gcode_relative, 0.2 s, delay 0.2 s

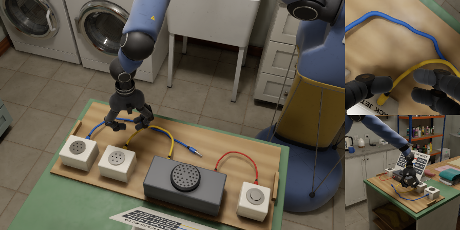R 661 -695 939, 3 0 -100, -60 80 -2, 26, tips 0 -25 159, 15 24 160, -15 24 161. Base. Camera 1268 -310 1858, -60 -23 -77, -36 93 1

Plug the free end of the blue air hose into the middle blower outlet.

G91 G1 X-12.1 Y44.5 Z-0.9 A0.0 B0.2 C10.7 S26.7
